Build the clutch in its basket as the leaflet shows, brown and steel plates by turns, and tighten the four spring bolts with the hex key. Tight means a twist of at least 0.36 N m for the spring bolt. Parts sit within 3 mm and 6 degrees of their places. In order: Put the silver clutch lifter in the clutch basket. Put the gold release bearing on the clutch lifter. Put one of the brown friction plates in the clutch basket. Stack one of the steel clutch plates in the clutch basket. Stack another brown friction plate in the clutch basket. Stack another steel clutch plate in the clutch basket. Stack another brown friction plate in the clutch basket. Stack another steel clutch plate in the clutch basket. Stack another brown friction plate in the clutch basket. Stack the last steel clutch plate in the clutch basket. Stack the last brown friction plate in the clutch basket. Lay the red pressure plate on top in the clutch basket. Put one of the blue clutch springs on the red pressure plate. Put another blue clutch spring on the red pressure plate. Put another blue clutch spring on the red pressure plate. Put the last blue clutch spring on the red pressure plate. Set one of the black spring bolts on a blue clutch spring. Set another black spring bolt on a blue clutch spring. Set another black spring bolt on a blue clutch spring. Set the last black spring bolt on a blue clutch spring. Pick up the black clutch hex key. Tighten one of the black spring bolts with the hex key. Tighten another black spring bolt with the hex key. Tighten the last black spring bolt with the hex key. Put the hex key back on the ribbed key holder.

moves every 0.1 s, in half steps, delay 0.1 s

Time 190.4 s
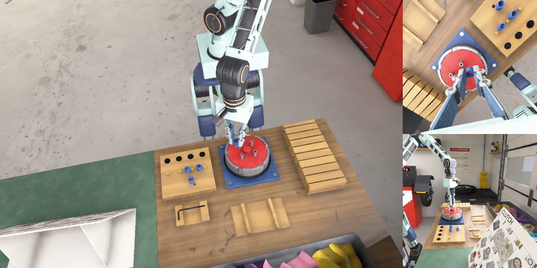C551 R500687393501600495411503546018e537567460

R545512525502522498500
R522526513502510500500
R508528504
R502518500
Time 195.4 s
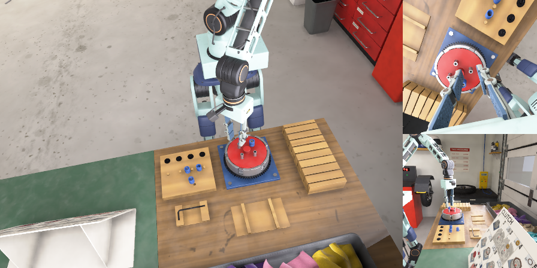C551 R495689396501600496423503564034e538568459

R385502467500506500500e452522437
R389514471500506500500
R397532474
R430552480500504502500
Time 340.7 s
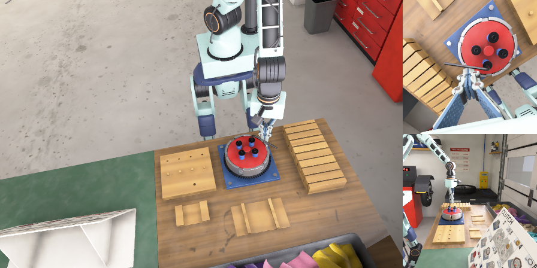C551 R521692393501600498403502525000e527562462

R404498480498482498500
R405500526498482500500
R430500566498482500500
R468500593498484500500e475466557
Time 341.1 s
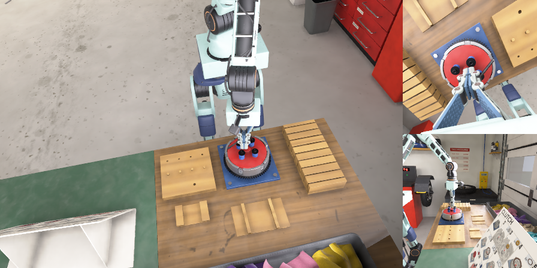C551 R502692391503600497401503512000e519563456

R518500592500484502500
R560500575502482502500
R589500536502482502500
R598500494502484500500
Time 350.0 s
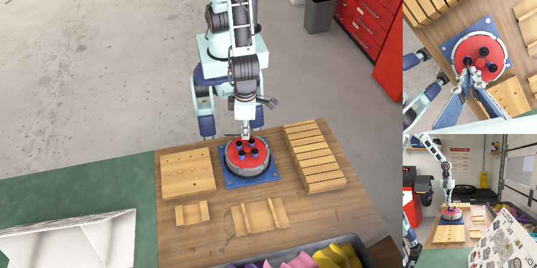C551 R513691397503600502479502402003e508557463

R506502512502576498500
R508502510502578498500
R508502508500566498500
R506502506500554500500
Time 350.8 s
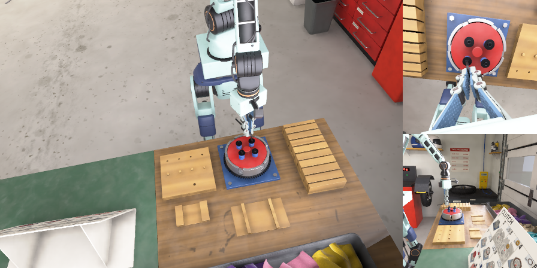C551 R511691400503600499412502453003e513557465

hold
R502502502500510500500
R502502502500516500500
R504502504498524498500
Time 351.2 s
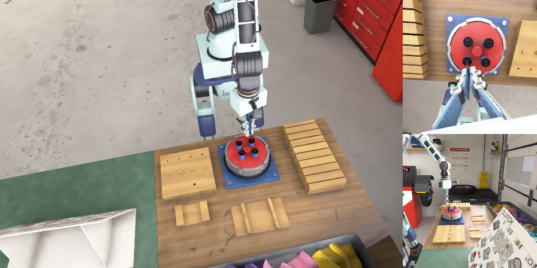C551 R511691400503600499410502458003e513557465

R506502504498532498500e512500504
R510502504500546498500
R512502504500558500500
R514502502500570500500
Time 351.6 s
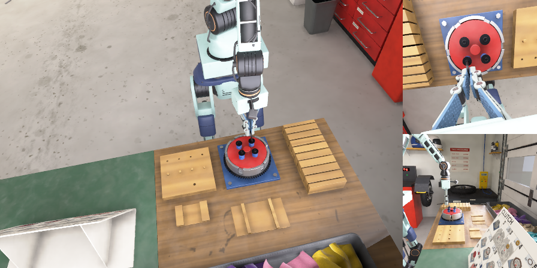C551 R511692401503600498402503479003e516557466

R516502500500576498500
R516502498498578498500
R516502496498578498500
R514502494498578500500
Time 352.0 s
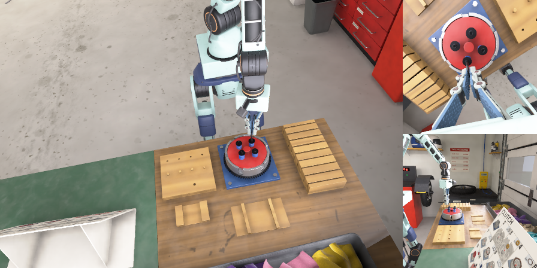C551 R512691403501600497405502531003e520558466

R514502492498578500500
R514502490498580498500
R512502490498580498500
R510502488498580500500e534512499
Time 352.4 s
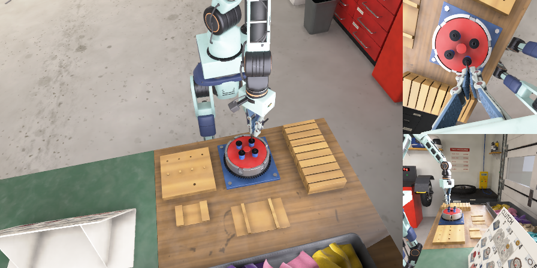C551 R515691404500600497436502577003e525559466

R508502488500578500500e536514499
R506502488498578500500
R506502490498574500500
R504502490498570500500
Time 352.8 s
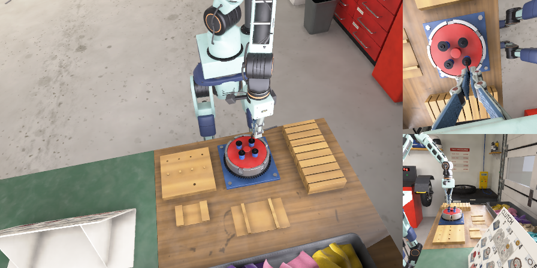C551 R517691405498600497485502599005e531562466

R504502490500568500500
R502502490500562500500
R502502492500552500500
R502502492498542500500
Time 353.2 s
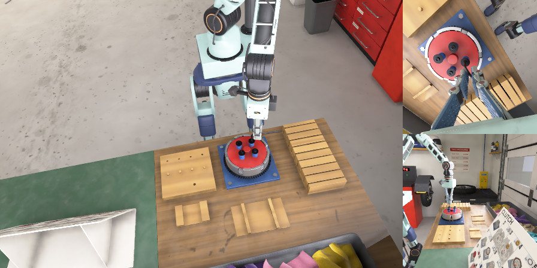C551 R519691405497600499528502596010e535564466

R502502494498532502500
R502502494498522502500
R502502496500514500500
hold
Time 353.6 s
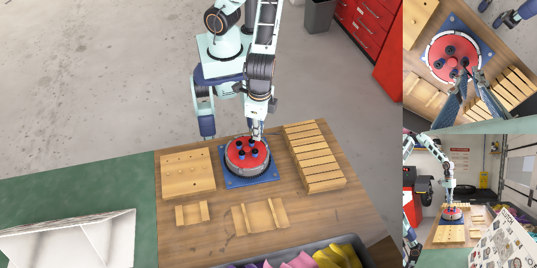C551 R520691404496600499545503589013e537565466

hold
R502502496498518500500
R500502494500528500500
R500502494500538500500
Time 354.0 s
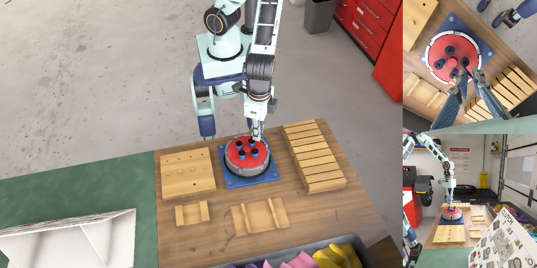C551 R520691404497600499547503588013e537565466

R500502494500546500500
R500502496500544500500
R500502496500536500500
hold
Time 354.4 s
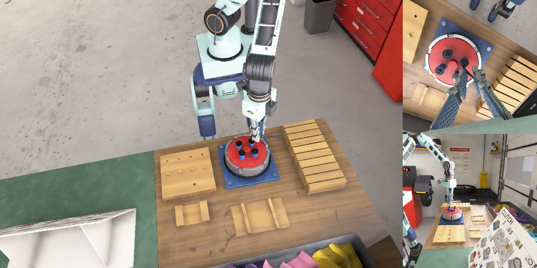C551 R521691404497600500566502575015e540566465

hold
hold
R500502498500520500500
R500502498500526500500
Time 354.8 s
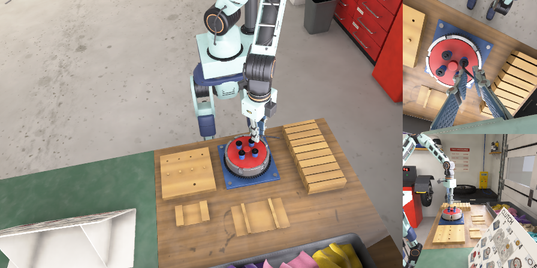C551 R521691403497600500570502572016e540566465

R500502496500532500500
R498502496500538500500
R498502496500534500500
R498502498500528500500
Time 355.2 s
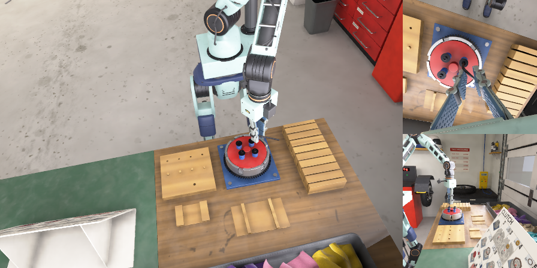C551 R522691403497600500580502561017e542568465

R500502498500522500500
hold
hold
R498502498500522500500
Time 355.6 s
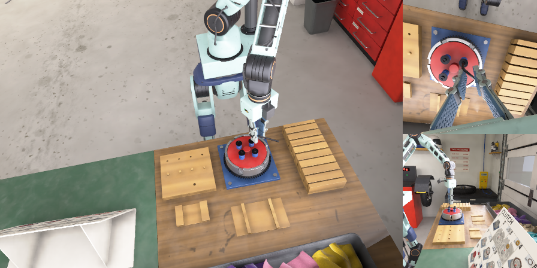C551 R522691402497600501584502554018e543568465

R498502498500530500500
R498502498500532500500e522514499
R498502498500532500500
R498502498500526500500
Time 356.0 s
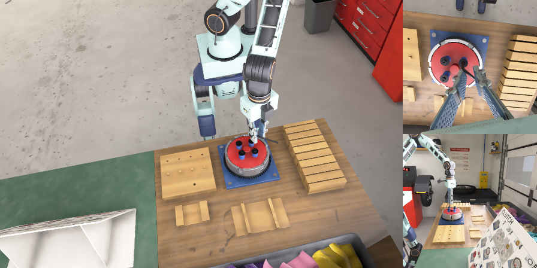C551 R522691402497600501589502546019e545569465

hold
hold
R498504498500524500500
R496504498500532500500
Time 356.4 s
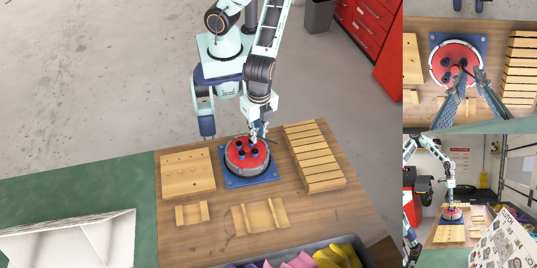C551 R522691402497600501591502541019e546570465

R496504498500534500500
R496502498500534500500
hold
hold
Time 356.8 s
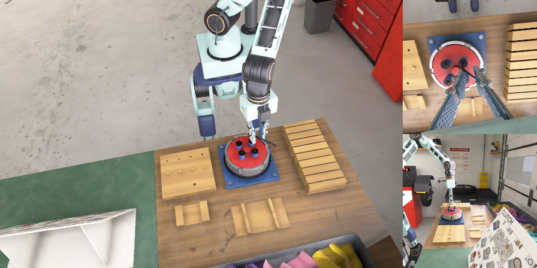C551 R522691401497600501596502528020e547571465

R498502498502524502500
R496502498502534500500
R496502496500536500500
R496502496500534502500
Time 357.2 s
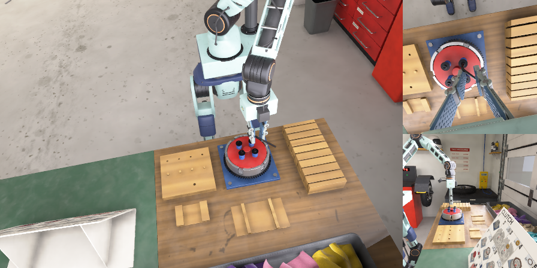C551 R523691400497600502598502521022e548572464

R496502498500528502500
R494502498500522500500
hold
hold
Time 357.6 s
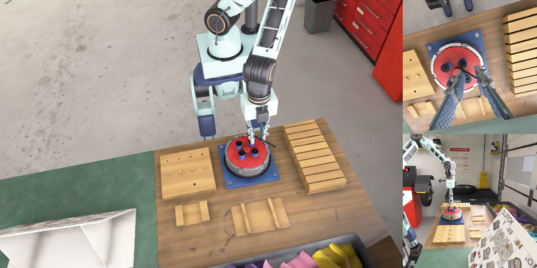C551 R523691400497600502599502513024e549572464

R496504498500510500500
R496504498500500500500
R496504498500486500500
R496504500500472500500
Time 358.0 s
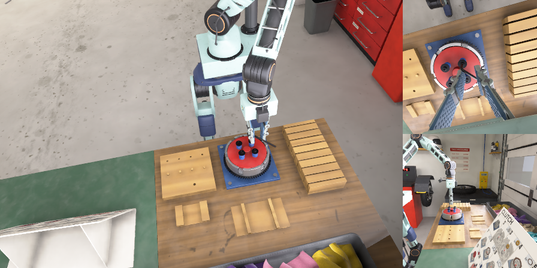C551 R523691400497600502599502516024e548572464

R498504500500460500500
R498504500498452500500
R500504500498448500500
R500502502500450500500
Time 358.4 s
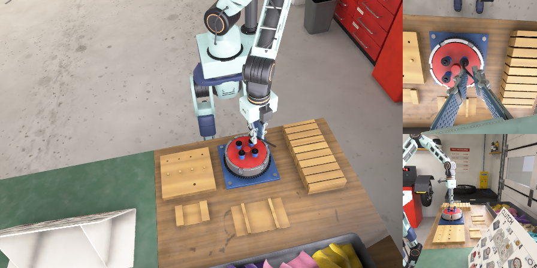C551 R522691401497600501588502547013e544570464

R500502502500458500500
R500502502500466500500
R502500502500474500500
R502500502500480500500
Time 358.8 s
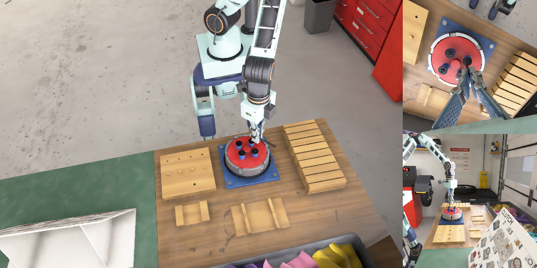C551 R520692402496600499565503576003e540567464

R502500500500490500500
R500500500
hold
hold
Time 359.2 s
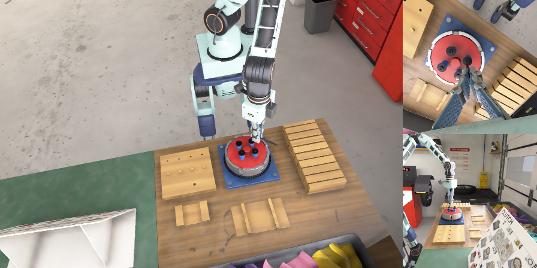C551 R520692402496600499558503581003e539567464

R500478500500498500500
R498462500500494500500
R496470498500482500500
R490490494502466500500
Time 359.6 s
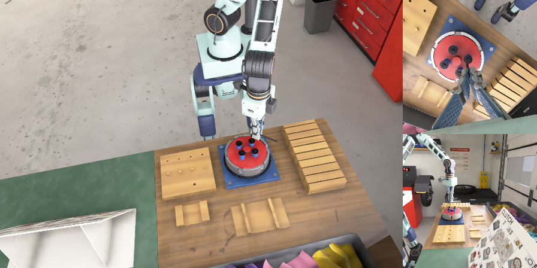C551 R519687402496600499555503583003e538565466

R486498488502452500500
R484500488500442500500
R482500490498438500500
R482500488498438500500
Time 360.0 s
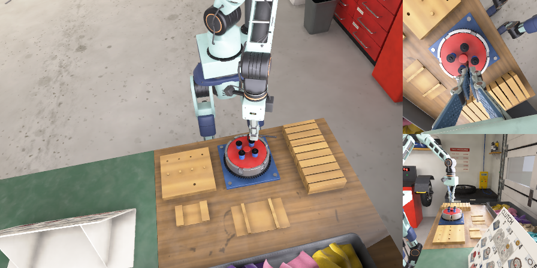C551 R514686399497600498520503598003e533563464

R482500488500438500500
R482498488500440500500
R484498490500446500500
R486500492500454500500
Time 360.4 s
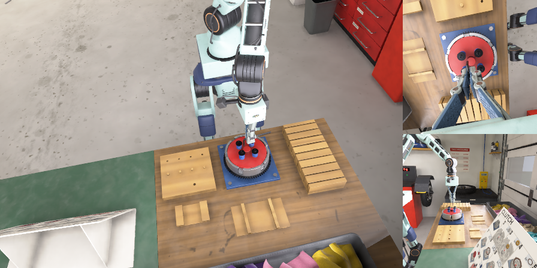C551 R509686395498600496474503597003e527562462

R490502492500462500500
R492500494500470500500e496502494
R494500496500478500500
R496502498500484500500
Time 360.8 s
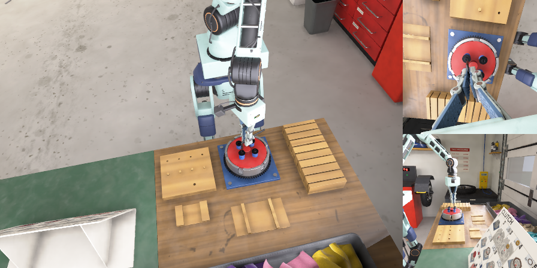C551 R506686392499600496449503586003e525562460

R496508500500492500500
R498512500
R500508500
R500502500500500500500
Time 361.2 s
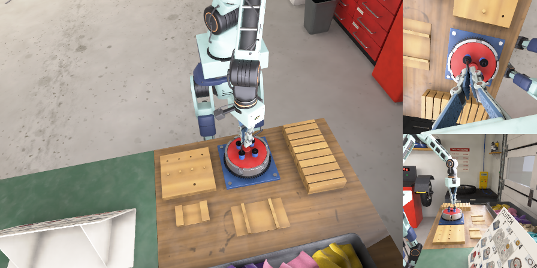C551 R505688392499600496444503583003e524563459

hold
hold
R500504498
R500508498
R500508498
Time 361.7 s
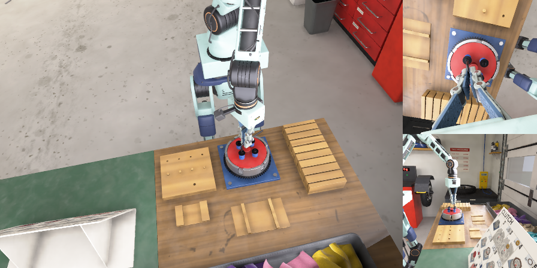C551 R506688392500600496444503583003e525563458

R500508500
R500508500
R500508500
hold
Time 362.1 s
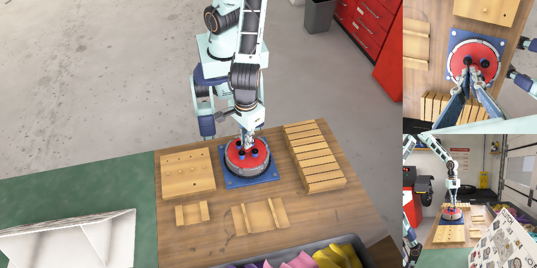C551 R506690392500600496444503583003e525564457

R500502500
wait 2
R500502500500500500514
R500502500500500500507
hold
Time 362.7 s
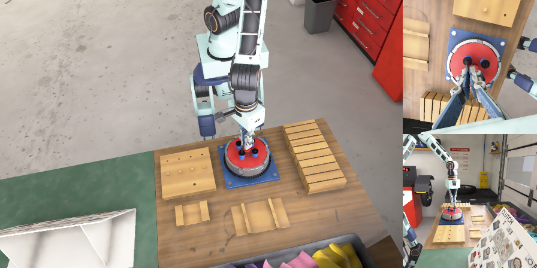C551 R506690392500600496444503583004e525564457

R500500500
R500488502
R500468502
R504466520500500500487
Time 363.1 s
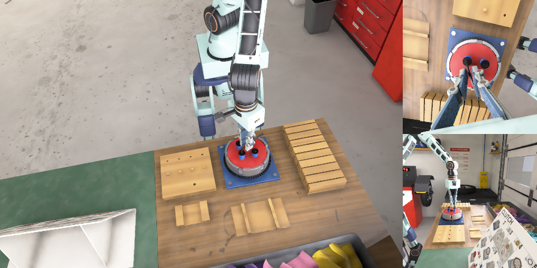C551 R506690392500600496444503583013e525564457

R509486552
R509510556
R505528532
R502534506
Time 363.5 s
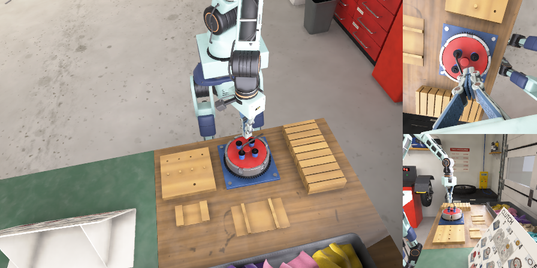C551 R507687400500600496444503583000e523559465

R500528498
R500514500
R500504500
hold
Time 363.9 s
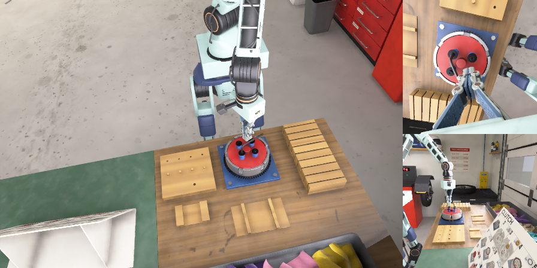C551 R507692401499600496444503583000e524561462

hold
hold
R512500488500492500500
R525500471500484500500
R531500447500482500500
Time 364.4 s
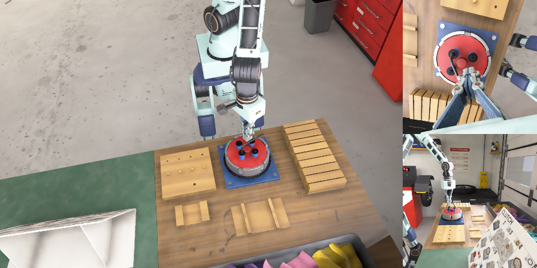C551 R508692400500600496442503582000e524561462

R526500427500484500500
R496500414500484500500
R462500411498482500500
R425500438498482498500
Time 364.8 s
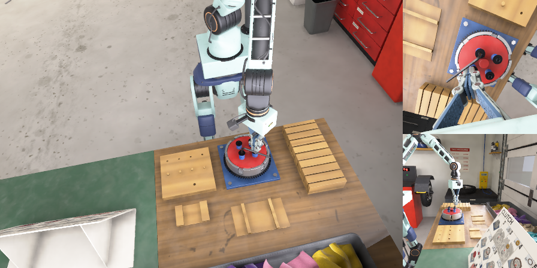C551 R512692385499600497432502574000e527568452

R404498480498484498500
R407496530498484500500e460482507
R430498568498484500500
R476500593498482500500
